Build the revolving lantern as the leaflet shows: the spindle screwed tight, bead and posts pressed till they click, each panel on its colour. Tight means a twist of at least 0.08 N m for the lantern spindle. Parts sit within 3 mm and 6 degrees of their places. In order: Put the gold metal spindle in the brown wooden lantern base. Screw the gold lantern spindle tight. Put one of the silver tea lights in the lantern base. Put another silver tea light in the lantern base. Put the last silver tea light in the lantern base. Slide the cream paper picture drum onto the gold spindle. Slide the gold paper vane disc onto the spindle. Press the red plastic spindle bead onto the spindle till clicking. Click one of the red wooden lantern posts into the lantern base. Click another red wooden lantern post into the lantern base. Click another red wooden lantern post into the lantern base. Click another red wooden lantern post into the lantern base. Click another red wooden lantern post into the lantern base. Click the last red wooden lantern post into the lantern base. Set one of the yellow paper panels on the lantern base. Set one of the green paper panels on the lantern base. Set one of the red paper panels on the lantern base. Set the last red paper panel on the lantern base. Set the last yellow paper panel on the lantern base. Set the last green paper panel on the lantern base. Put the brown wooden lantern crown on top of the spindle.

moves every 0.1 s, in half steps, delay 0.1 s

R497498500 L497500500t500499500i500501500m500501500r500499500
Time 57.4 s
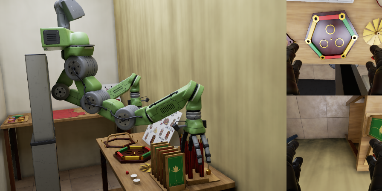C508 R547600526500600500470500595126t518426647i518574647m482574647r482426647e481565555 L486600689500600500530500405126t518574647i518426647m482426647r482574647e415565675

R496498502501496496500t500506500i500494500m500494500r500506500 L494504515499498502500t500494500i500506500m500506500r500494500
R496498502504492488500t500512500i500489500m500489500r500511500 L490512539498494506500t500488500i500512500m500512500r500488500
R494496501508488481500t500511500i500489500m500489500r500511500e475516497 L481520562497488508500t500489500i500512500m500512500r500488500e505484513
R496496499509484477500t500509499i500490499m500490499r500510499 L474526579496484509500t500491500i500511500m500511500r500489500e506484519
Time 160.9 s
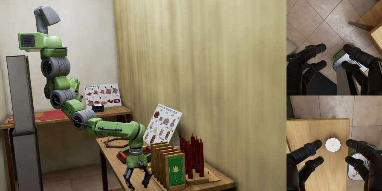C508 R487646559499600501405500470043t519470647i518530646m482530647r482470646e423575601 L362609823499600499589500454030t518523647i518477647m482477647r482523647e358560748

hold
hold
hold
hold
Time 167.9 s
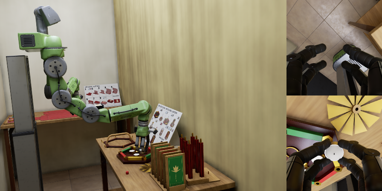C508 R494638663488599502473499404011t519487646i518515646m482514646r482487646e430571640 L362609823499600499589500454030t518523647i518477647m482477647r482523647e358560748

R513510597503436507500
R504506593503436507500
R497508581502444504500
R494514564500456503500
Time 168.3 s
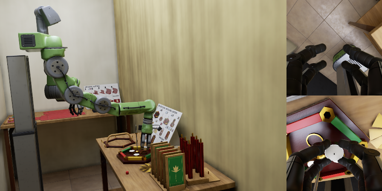C508 R497641684482598496519499402011t519487646i518515646m482514646r482487646e441562653 L362609824499600499589500454030t518523647i518477647m482477647r482523647e358560748

R493522539500472503500i501489496m501489496r501510496
R496526517502486501500
R498520503
R500508500501498498500
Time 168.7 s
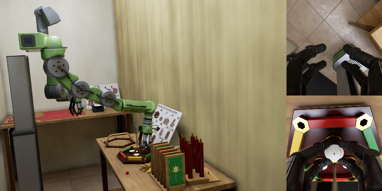C508 R495646691481598492537500407011t519487646i518515646m482514646r482487646e445557659 L362609824499600499589500454030t518523647i518477647m482477647r482523647e358560748

hold
R497500498501500498500
Ri501489496m501489496r501510496
Ri501489496m501489495r501510496
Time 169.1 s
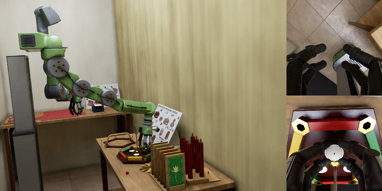C508 R495647692482598493537500407011t519487646i518515646m482514646r482487646e445557659 L361609824499600499589500454030t518523647i518477647m482477647r482523647e358560748

R500498497i501489496m501489495r501510496
Ri501489496m501489496r501510496
R498500496i501489496m501490496r501510496
R496506495i501489496m501490496r501510496
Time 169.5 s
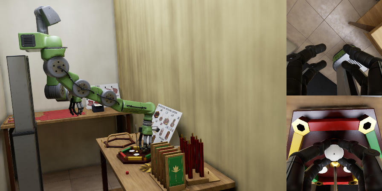C508 R496647692482598493537500407011t519487646i518515646m482514646r482487646e445557659 L362609824499600499589500454030t518523647i518477647m482477647r482523647e358560748

R495508497i501489496m501490496r501510496
R496506499i501489496m501490496r501510496
R498504499501500498500i501489496m501490496r501510496
R503502500502500497500i501489496m501490496r501510496
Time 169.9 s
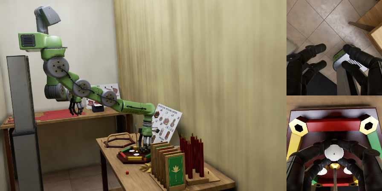C508 R495649691482598493537500407011t519487646i518515646m482514646r482487646e445557659 L361609824499600499589500454030t518523647i518477647m482477647r482523647e358560748

R504502498503500492500i502489496m501490496r502510496
R500502497506500485500i502489496m502489496r502510496
R495502497509500480500i502489496m502489495r502510496
R495502497509500480500i502489496m502489495r502510496
